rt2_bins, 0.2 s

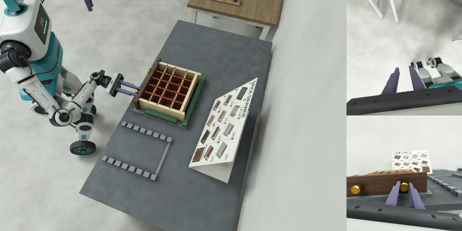R 552 -287 51, 86 -51 0, -49 -84 -21, 29. L 331 301 196, 0 0 -100, -9 -100 0, 34. Base. Camera 624 -1028 1021, 9 50 -86, 99 -17 0

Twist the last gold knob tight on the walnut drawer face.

0 128 128 128 172 104 125 203 128 128 128 128 128 128 187 128 128 128
